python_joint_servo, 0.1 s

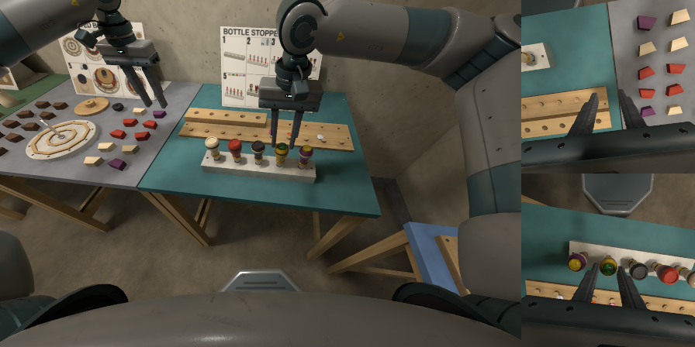R joints 101 26 -83 117 -77 96 -81, 489 -64 129, 1 0 -100, 13 99 0, 38. L joints 102 47 -86 87 -83 102 -146, 653 340 152, 0 0 -100, 13 99 0, 42. Torso joints 579. Base. Camera 130 1 469, 59 0 -80, 0 -100 0
right.servo_j([1.761, 0.456, -1.452, 2.037, -1.336, 1.675, -1.406])
right.gripper.move(0.038)
left.servo_j([1.779, 0.819, -1.509, 1.519, -1.441, 1.786, -2.555])
left.gripper.move(0.042)
torso.move(0.579)
base.move(0.000, 0.000, 0.000)

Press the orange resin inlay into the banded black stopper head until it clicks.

right.servo_j([1.782, 0.462, -1.425, 1.955, -1.277, 1.708, -1.465])
